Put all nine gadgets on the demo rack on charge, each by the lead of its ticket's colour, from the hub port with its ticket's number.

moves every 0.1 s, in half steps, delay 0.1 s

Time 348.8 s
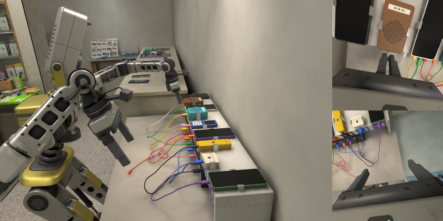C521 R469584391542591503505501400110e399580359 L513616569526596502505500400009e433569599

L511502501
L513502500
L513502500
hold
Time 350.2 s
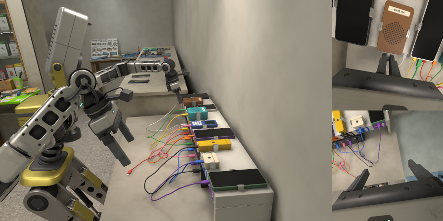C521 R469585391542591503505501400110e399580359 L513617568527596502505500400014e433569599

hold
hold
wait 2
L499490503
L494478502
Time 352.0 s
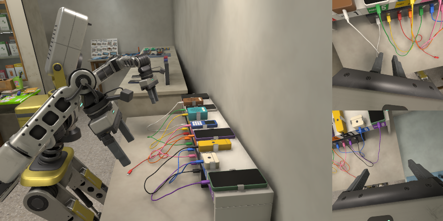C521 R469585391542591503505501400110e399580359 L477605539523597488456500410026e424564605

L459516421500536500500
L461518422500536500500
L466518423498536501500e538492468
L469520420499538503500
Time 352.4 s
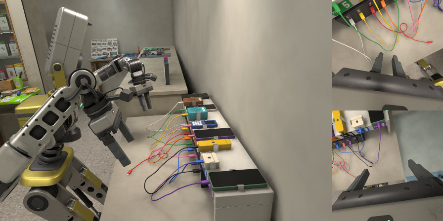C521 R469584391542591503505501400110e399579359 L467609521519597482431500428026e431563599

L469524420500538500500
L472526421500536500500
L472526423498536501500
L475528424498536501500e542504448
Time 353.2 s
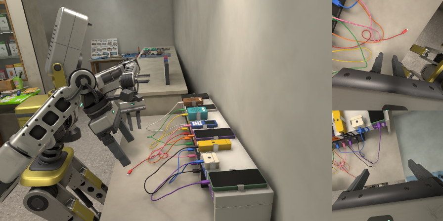C521 R469585391542591503505501400110e399580359 L457620491507597475404500471026e449565577

L484528434500536500500
L486530433500536500500
L489534434500536500500e525520437
L489540436500536500500
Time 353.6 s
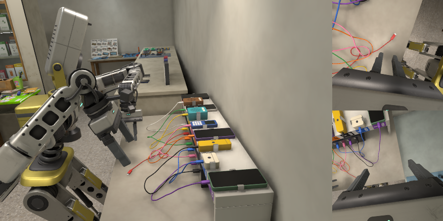C521 R469585391542591503505501400110e399580359 L453627477500597474400500498026e456570563

L491544442500536500500
L491546448498536501500
L497546459497532499500
L500546468499528498500
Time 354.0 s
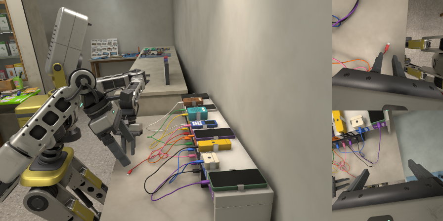C521 R469585391542591503505501400110e399580359 L452636466493596475403499524026e459577551

L500538481500520500500
L499528490500512500500
hold
hold
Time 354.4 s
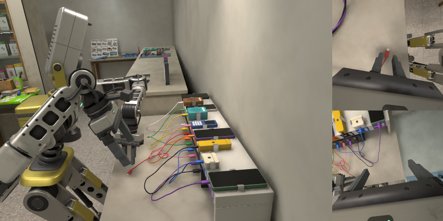C521 R469585391542591503505501400110e399580359 L452643463491597476406500534026e459581548

L500500500
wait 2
L500506500
L501512502
L503520501500502500500e500504500
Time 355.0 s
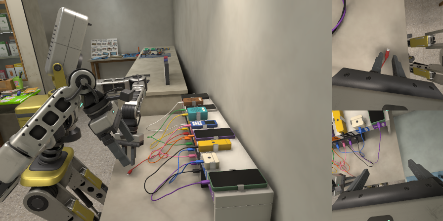C521 R469585391542591503505501400110e399580359 L452644463491597475406500533026e459582548

L503528501
L500532500
L500532500
L500524500
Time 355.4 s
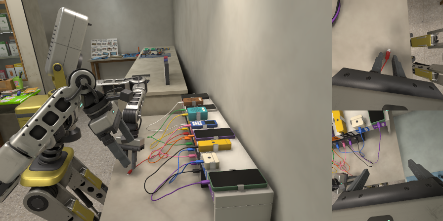C521 R469585391542591503505501400110e399580359 L452650463491597476406500534026e459584547

L502516499
L499508498
hold
hold
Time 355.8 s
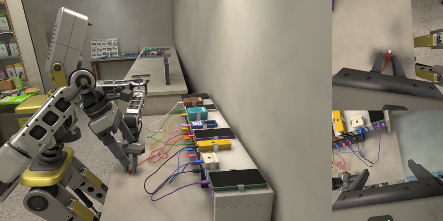C521 R469585391542591503505501400110e399580359 L452652463491597476406500534026e459586547

hold
L501500502500500500474
hold
hold
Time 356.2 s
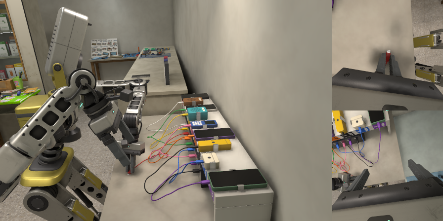C521 R469585391542591503505501400110e399580359 L452652463491597476406500534011e459586547

hold
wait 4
L499492503500498500500
L497482505500494500500
L496468514499488498500
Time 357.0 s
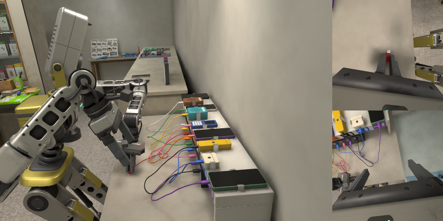C521 R469585391542591503505501400110e399580359 L452650464491597475405500532011e459585548

L496456520500482500500
L496446531500476500500
L494448540500470500500e492458545
L496458550500466500500
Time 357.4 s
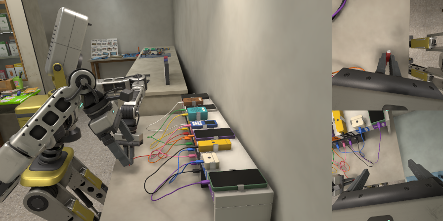C521 R469585391542591503505501400110e399580359 L451641469496596474402501519011e458577556

L497468556501466502500
L498474562501466502500
L498478568500466500500
L498482570500464500500
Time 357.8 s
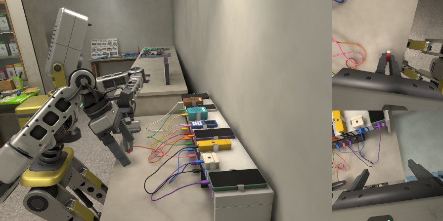C521 R469585391542591503505501400110e399580359 L450635481502596474400500493011e454573569

L499484572500464500500
L499484574501466502500
L498486575501466502500e457484567
L498486575503466501500
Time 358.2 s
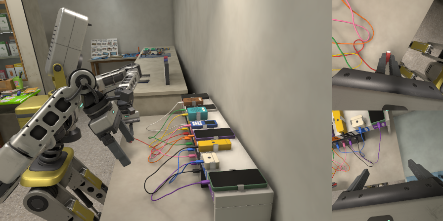C521 R469585391542591503505501400110e399580359 L450631497509596474405500467011e446570584

L498486575502466499500
L498486575500466500500
L498486575500464500500
L501488578501464502500
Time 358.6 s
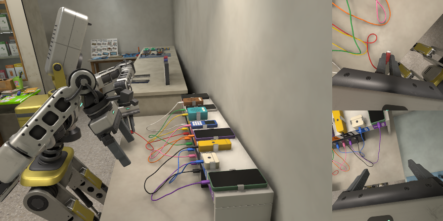C521 R469585391542591503505501400110e399580359 L450628513515596478417500444011e434569598

L506490580501466502500
L509490583503466501500
L513486582503466501500e425502542
L516486581503466501500
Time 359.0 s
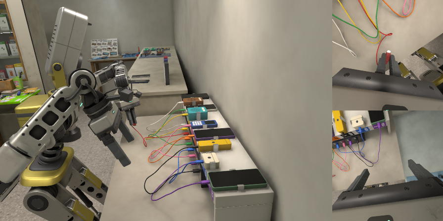C521 R469585391542591503505501400110e399580359 L452625532520597483436500423011e418571610

L518486580501466502500
L520488580501466502500
L522488577503468501500
L527490573502468499500
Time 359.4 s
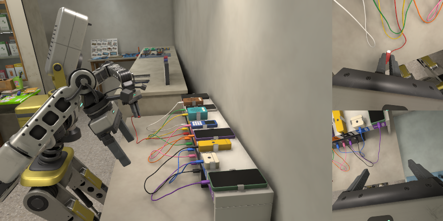C521 R469585391542591503505501400110e399580359 L456623547522597488455499411011e405574615

L530490572500470500500
L534490571500472500500
L540490569502474499500
L547490566502476499500
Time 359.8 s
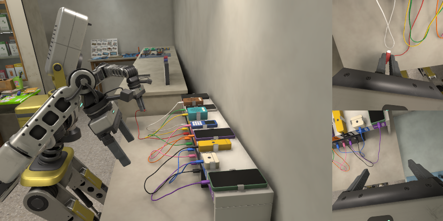C521 R469585391542591503505501400110e399580359 L464620564524597494477499403011e399576617

L553490564500476500500e506492498
L556492559500478500500
L556494555502480499500
L552496548502484499500
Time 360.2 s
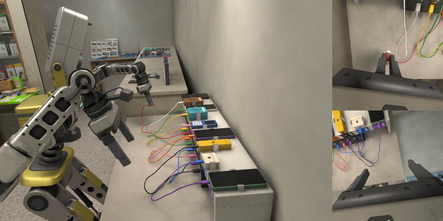C521 R469585391542591503505501400110e399580359 L474619575524597497491499400011e402574616

L545496540500488500500
L532498527500492500500
L520500515500494500500
L510500505
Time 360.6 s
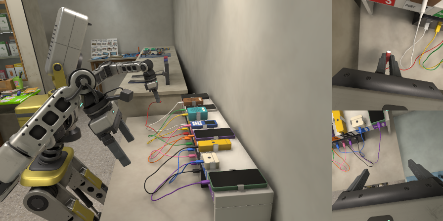C521 R469585391542591503505501400110e399580359 L482618583524597499499499400011e405574615

hold
L500500500
hold
hold
L504500505
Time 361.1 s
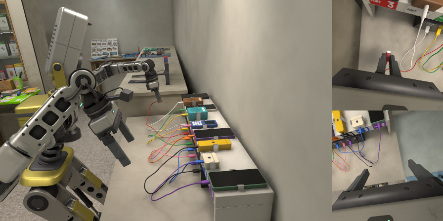C521 R469585391542591503505501400110e399580359 L483618583524597499500499400011e406574615

L511500509502498499500
L522500516502496499500
L535500522502496499500
L547498527499496498500
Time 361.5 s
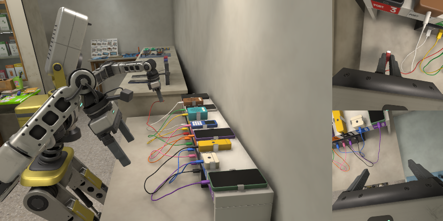C521 R469585391542591503505501400110e399580359 L489618587524597501503500400011e409573614

L554496528499496498500
L556498528502496499500
L556500523e544488479
L554498516
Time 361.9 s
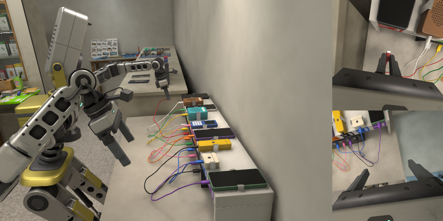C521 R469585391542591503505501400110e399580359 L501618592524597502505500400011e417572610

L548496511
L534500506
L522502503
hold
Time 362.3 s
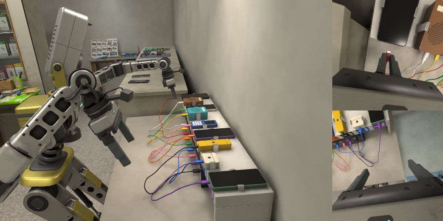C521 R469585391542591503505501400110e399580359 L507618593525597502505500400011e423571607

hold
L500500500
hold
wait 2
L504500499499502503500
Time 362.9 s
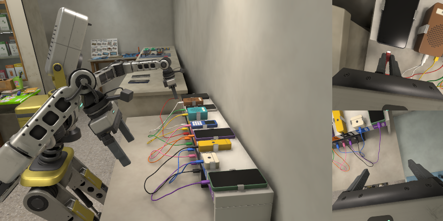C521 R469585391542591503505501400110e399580359 L508618593525597502505501400011e424571606

L508500497
L509500497499500503500
L510500499
L508500499
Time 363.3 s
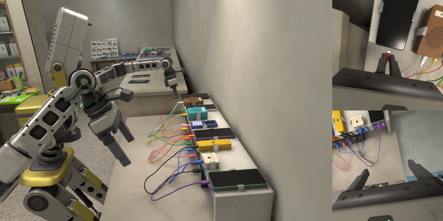C521 R469585391542591503505501400110e399580359 L509618593523597501504500400011e426571605

hold
hold
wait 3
L501500502501500502500
L503500501
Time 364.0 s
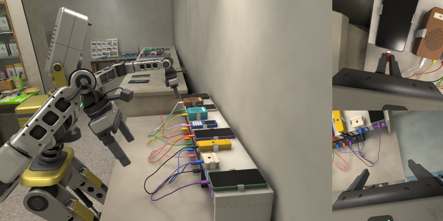C521 R469585391542591503505501400110e399580359 L510618593523597501504500400011e427571604

L504500501
L504500501
L504500501
L504500501
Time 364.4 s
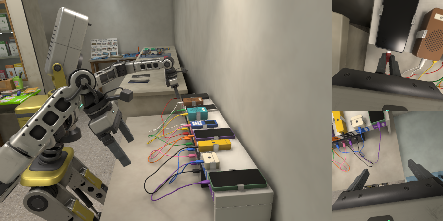C521 R469585391542591503505501400110e399580359 L511618593522598501504500400011e428571604

L504500501
L506500500
L506500500
L508500499
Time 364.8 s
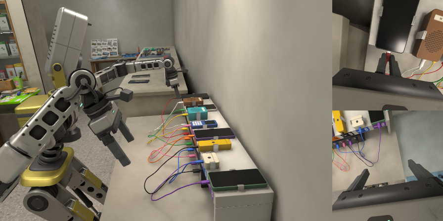C521 R469585391542591503505501400110e399580359 L511618593522598501504500400011e428571603

hold
L509500501
L511500501
L511500501
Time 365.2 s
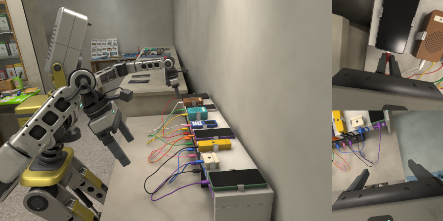C521 R469584391542591503505501400110e399580359 L511618593521598501504500400011e429571603

L513500500
L513500500
L513500500
L511500501
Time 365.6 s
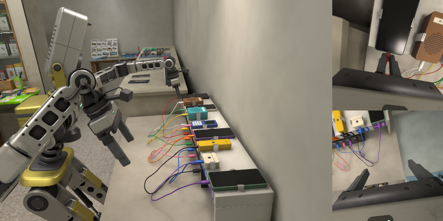C521 R469584391542591503505501400110e399580359 L512618593521598501504500400011e430571602

L513500500
hold
L511500501
L506500500
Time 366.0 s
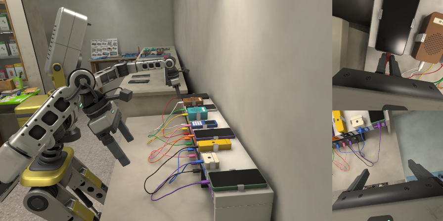C521 R469584391542591503505501400110e399580359 L512618593520598501504500400011e430571602

L502500499
L500500500
L497500499
hold
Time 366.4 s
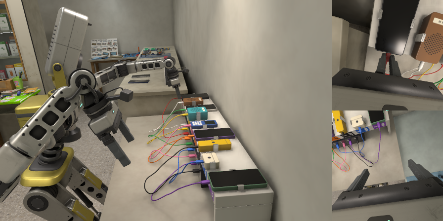C521 R469585391542591503505501400110e399580359 L512618593522598501504500400011e429571603

hold
L497500499500502500519
hold
hold
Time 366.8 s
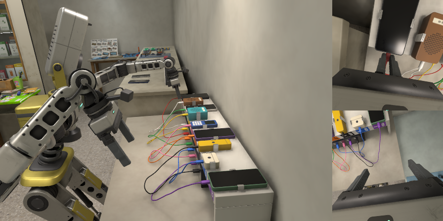C521 R469585391542591503505501400110e399580359 L512618593523597501504500400030e429571603

hold
hold
hold
L498492501500498500540
L494482502500498500540
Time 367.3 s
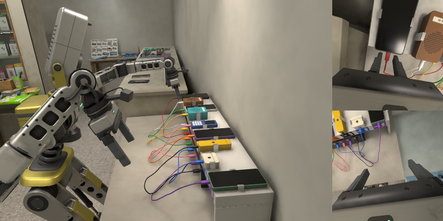C521 R469585391542591503505501400110e399580359 L512617593523597501504500400059e428571603

L488466502500500500540
L479454501500500500540
L465448495499500498500e470478516
L453446486499500496500
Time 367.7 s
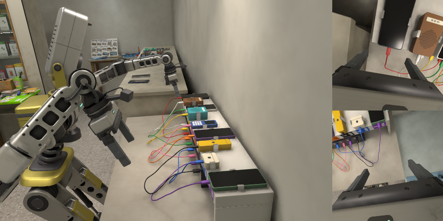C521 R469585391542591503505501400110e399580359 L506607593524597501504500400110e425568605

L445450480500500494500
L443456475501500491500
L439460470501500489500
L437462468501500489500
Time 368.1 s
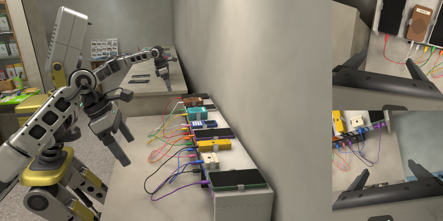C521 R469585391542591503505501400110e399579359 L495599588530595502504500400110e414567611

L439466468499500490500
L440468465499500492500
L441472463499500492500
L441474461499500492500
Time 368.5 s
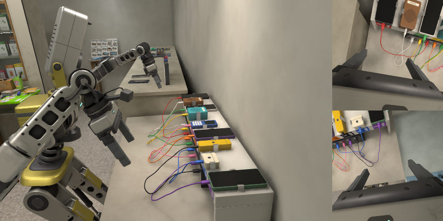C521 R469585391542591503505501400110e399579359 L482592581537593502505500400110e404568614

L438476460500500494500
L437478458500500494500e470496506
L439482455500500494500
L439484455499500492500
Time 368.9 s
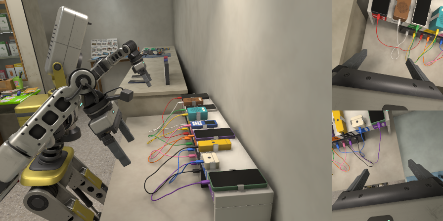C521 R469585391542591503505501400110e399579359 L469587572543590502505500400110e398568616

L444488460500500494500
L452492463501500496500
L468496473
L480498485499500498500
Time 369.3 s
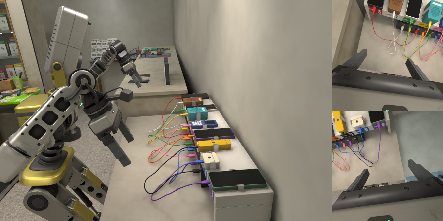C521 R469585391542591503505501400110e398579359 L458585565546589503505500400110e396568616

L492500494
hold
hold
L500500500
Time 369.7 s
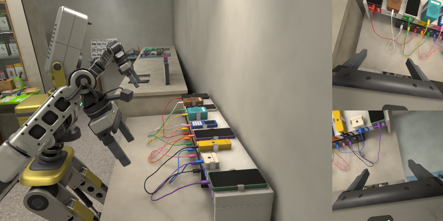C521 R469585391542591503505501400110e398579359 L457585564547588502505500400110e395568616

hold
hold
hold
hold
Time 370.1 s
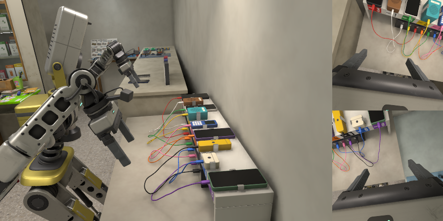C521 R469585391542591503505501400110e398579359 L457585564547588502505500400110e395568616

hold
hold
hold
hold
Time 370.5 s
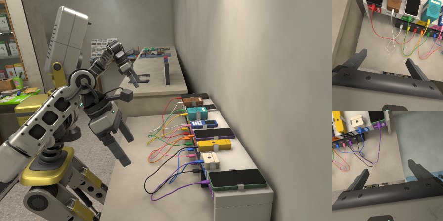C521 R469585391542591503505501400110e398579359 L457585564547588502505500400110e395568616

done
